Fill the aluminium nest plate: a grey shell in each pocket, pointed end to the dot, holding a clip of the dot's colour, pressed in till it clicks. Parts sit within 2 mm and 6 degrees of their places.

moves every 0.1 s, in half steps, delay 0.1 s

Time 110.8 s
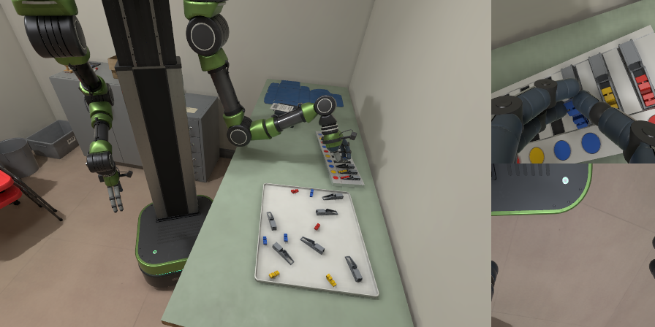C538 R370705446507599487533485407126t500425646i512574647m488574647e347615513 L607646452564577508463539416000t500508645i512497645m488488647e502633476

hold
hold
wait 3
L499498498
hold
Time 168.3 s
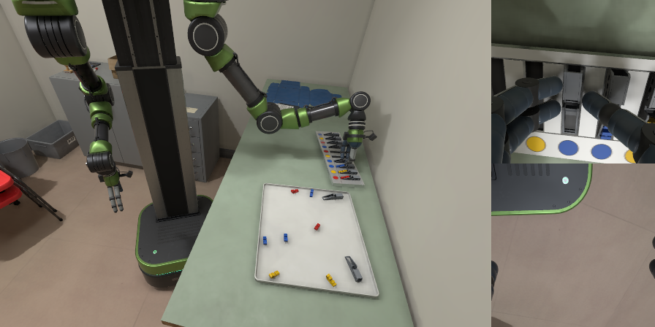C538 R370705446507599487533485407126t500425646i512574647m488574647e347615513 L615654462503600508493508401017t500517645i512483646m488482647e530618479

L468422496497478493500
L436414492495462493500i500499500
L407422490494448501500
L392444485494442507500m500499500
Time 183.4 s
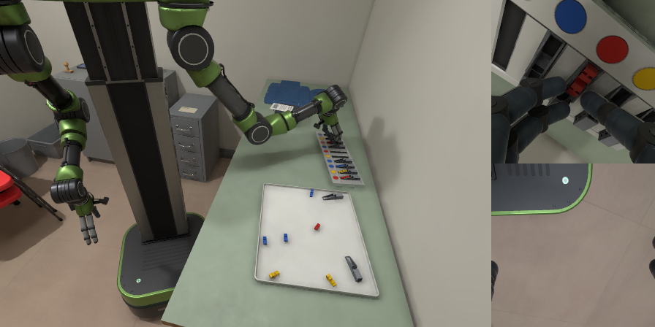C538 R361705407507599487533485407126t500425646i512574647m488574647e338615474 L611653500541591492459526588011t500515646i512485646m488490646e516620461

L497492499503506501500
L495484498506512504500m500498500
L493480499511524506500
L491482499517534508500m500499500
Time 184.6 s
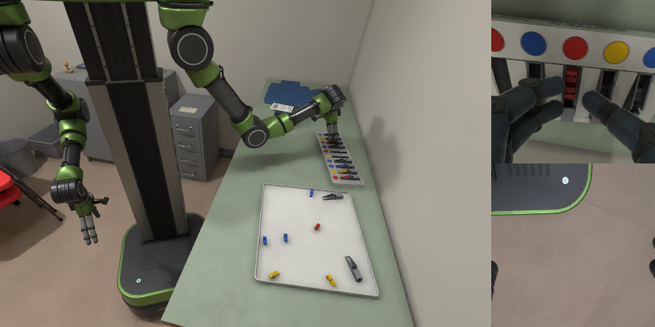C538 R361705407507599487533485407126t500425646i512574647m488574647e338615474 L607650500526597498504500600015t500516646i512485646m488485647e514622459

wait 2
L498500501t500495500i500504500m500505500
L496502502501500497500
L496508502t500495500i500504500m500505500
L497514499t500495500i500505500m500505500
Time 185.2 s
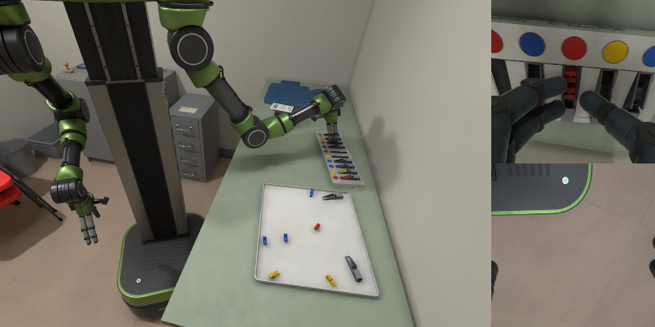C538 R361705407507599487533485407126t500425646i512574647m488574647e338615474 L607650500526596499505500600009t500513646i512487646m488488647e513623458

L497520499t500495500m500505500
L499524498t500495500i500505500m500505500
L500524500t500496500i500505500m500504500
L498524501t500498499i500501500m500501500
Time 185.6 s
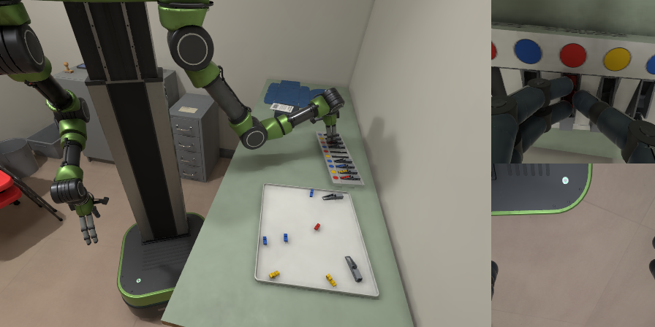C538 R361705407507599487533485407126t500425646i512574647m488574647e338615474 L607653500527596499505500600000t500508646i512492646m488494646e512623458

L498526501t500495498i500502499m500503499
L500526500t500493497i500503499m500504499
hold
Lt500495498i500501501m500502500
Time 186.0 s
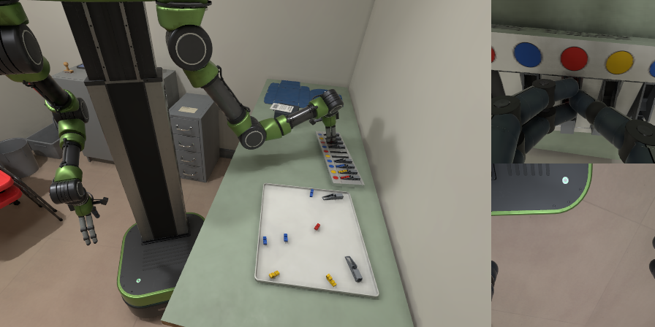C538 R361705407507599487533485407126t500425646i512574647m488574647e338615474 L607654500528596499505500600000t500505645i512496644m488497645e512624458

hold
hold
L501504502t500497499i500499501m500500501
L498482496t500503499i500495501m500495501
L487452475499504503500t500509500i500490502m500489502
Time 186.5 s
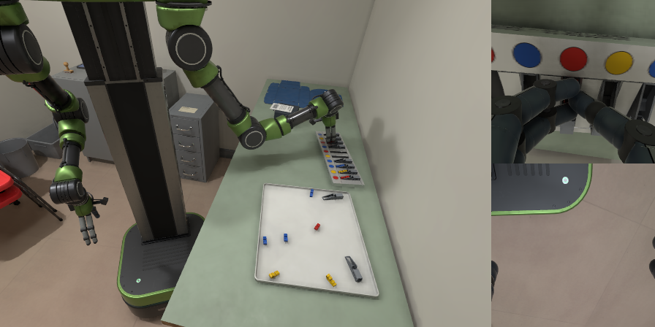C538 R361705407507599487533485407126t500425646i512574647m488574647e338615474 L607654500528596499505499600000t500505645i512496644m488497645e512624458

L474424444499508503500t500511500i500490501m500488501
L453420409499514503500i500492501
L437434381498518505500
L430454365498522505500
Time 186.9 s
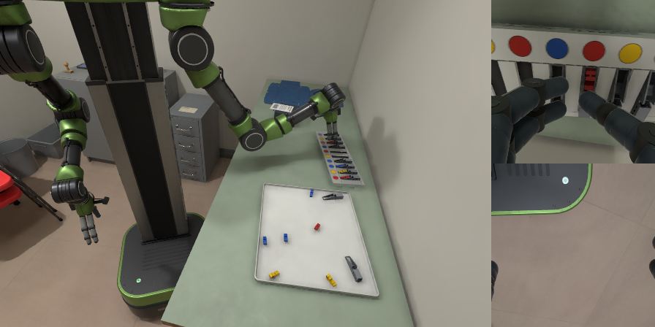C538 R361705407507599486533485407126t500425646i512574647m488574647e338615474 L604645493527596498509500600011t500515645i512487646m488486646e511625456

L429466358498526505500
L428476357498528505500
L426480357496530506500
L425486358497532508500
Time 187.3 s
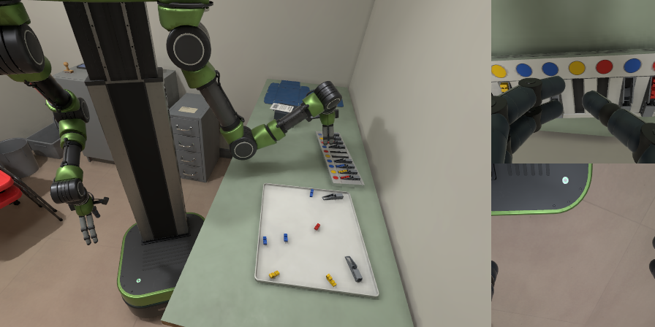C538 R361705407507599487533485407126t500425646i512574647m488574647e338615474 L592638469524597494522501597015t500516645i512485646m488484646e502630447

L424488356497532508500
L426492356499534507500
L426496356498536505500
L426500356498540505500
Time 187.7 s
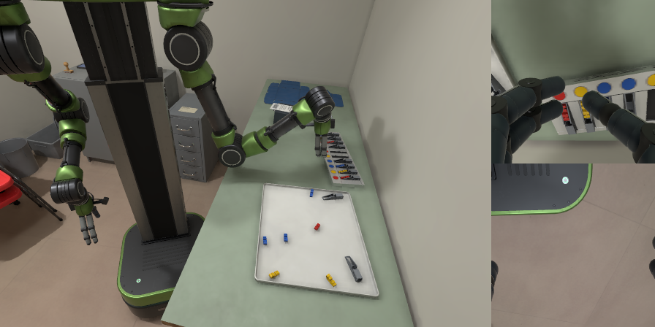C538 R361705407507599487533485407126t500425646i512574647m488574647e338615474 L580636445519598489540503592015t500516645i512485646m488484646e494633441

L426502356499542503500
L426506356499544503500
L426508356498544501500
L426510357499544503500
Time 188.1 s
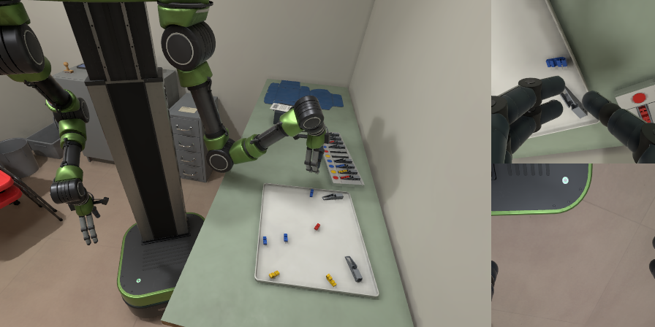C538 R361705407507599487533485407126t500425646i512574647m488574647e338615474 L568636421514598485560503580015t500516645i512485646m488484646e486635436

L426514357500544504500
L428518357501542506500
L428522357499540507500
L429528358499538509500
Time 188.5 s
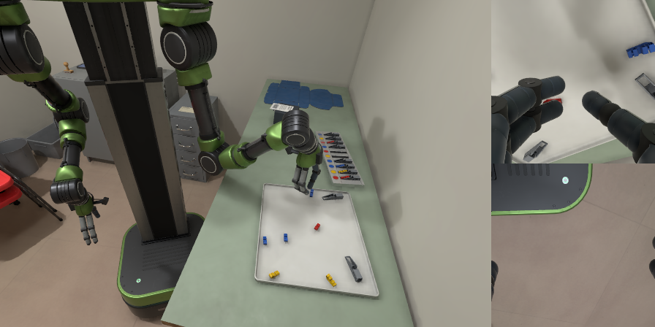C538 R361705407507599487533485407126t500425646i512574647m488574647e338615474 L556639397508598483578504563015t500516645i512485646m488484646e481636432

L430534360502538510500
L435542373502534510500
L445548391501528508500
L461548423501520506500
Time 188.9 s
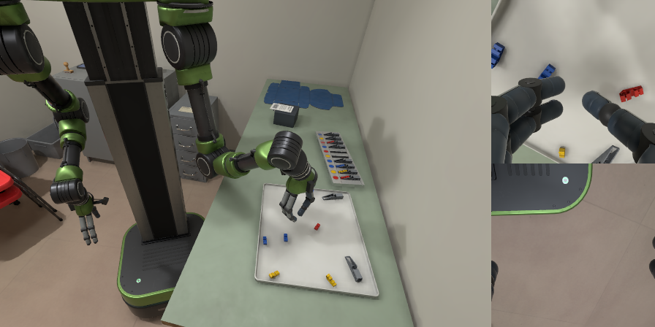C538 R361705407507599487533485407126t500425646i512574647m488574647e338615474 L544644374499599484589508545015t500516645i512485646m488484646e480635427

L476540454
L487526479
hold
L497504499
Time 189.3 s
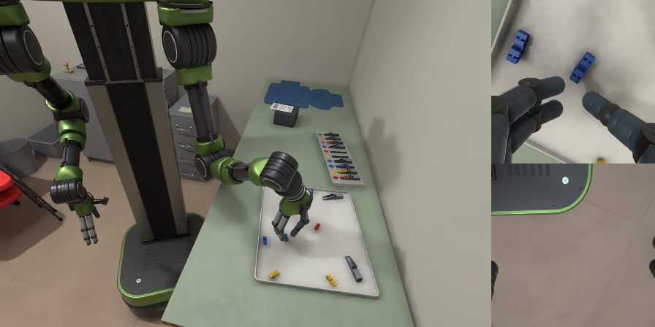C538 R361705407507599487533485407126t500425646i512574647m488574647e338615474 L539651363495599485592510537015t500516645i512485646m488484646e478635425

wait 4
L499498503
hold
hold
L501506502
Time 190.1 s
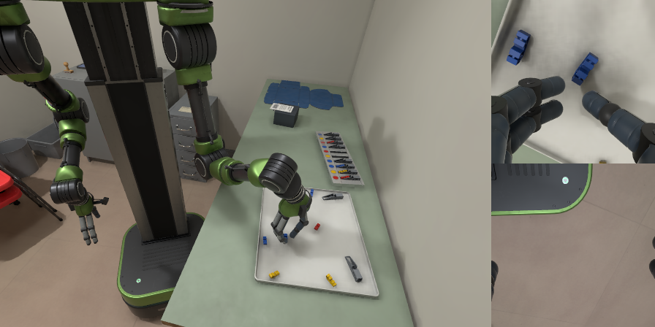C538 R361705407507599487533485407126t500425646i512574647m488574647e338615474 L539652363495599485592510537015t500516645i512485646m488484646e478635425

L501514502
L502522504
L499526503
L499526503
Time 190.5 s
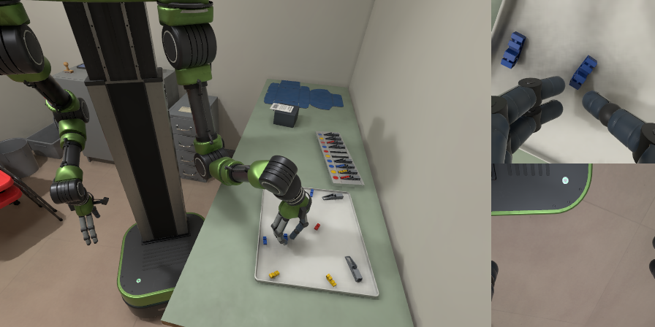C538 R361705407507599487533485407126t500425646i512574647m488574647e338615474 L539654363495599485592510537015t500516645i512485646m488484646e478635426

L498522501
L498514501
hold
hold
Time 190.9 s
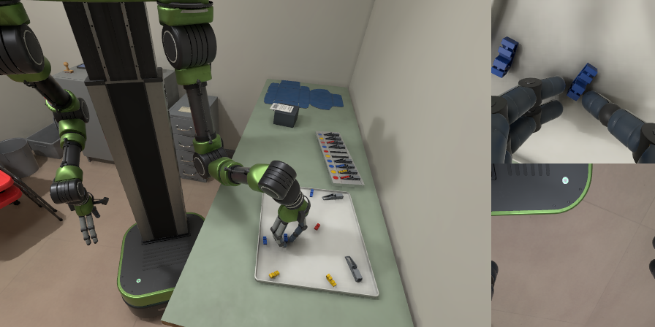C538 R361705407507599487533485407126t500425646i512574647m488574647e338615474 L539658363495599485592510537015t500516645i512485646m488484646e477636427

Lt500497500i500504500m500504500
hold
Lt500497500i500505500m500504500
Lt500497501i500505500m500505500
Lt500497501i500505500
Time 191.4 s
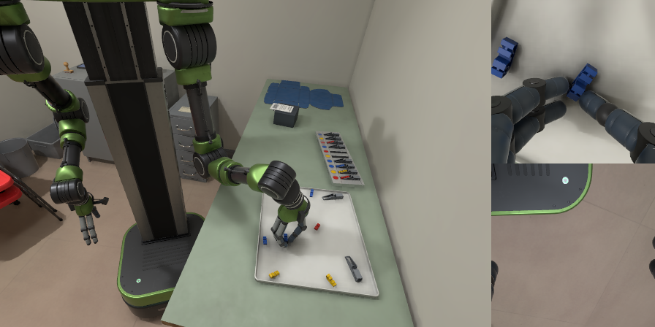C538 R361705407507599487533485407126t500425646i512574647m488574647e338615474 L539658364496599485592510537009t500514645i512488646m488488646e476636428

Lt500497501i500505500m500505500
L500498500t500502500i500500499m500505500
L500484500t500499500i500502499m500502500
L503464507t500496498i500504498m500501499
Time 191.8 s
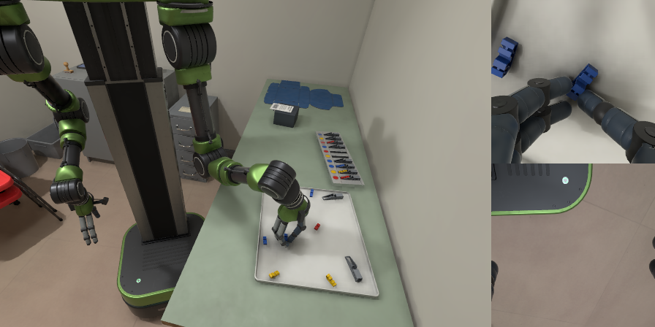C538 R361705407507599487533485407126t500425646i512574647m488574647e338615474 L539658364496599485592510537004t500512646i512490647m488493647e477636428

L519438535496488500500t500491497i500507498m500502498
L537424571491474499500
L553428606485460495500t500494498
L565440627481452491500i500509497
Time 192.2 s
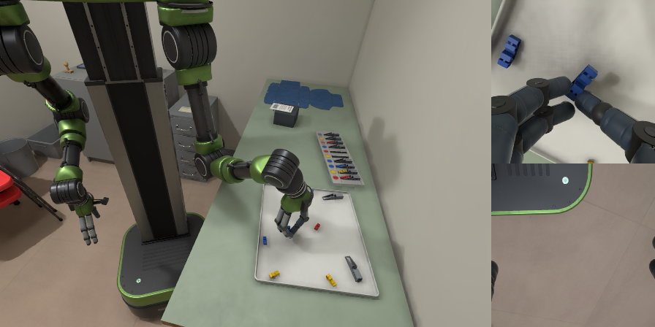C538 R361705407507599487533485407126t500425646i512574647m488574647e338615474 L542649368497598482590511542000t500510645i512490647m488495645e478635427

L571454637480448489500t500496499
L573464641480444489500
L574472643481442491500
L575476642483440490500
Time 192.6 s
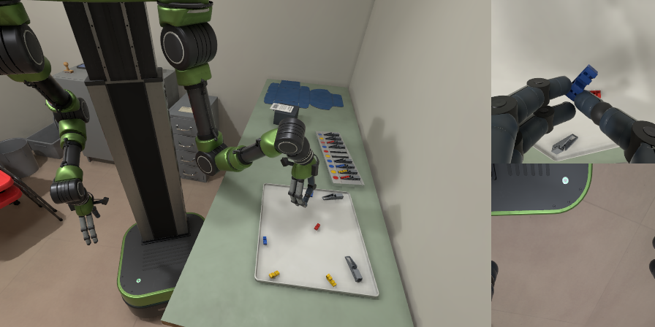C538 R361705407507599487533485407126t500425646i512574647m488574647e338615474 L554640390508595471575513565000t500510645i512490647m488496645e479636433

L575480642483440492500
L576484644483440492500
L576488644484440494500
L578492643484440494500
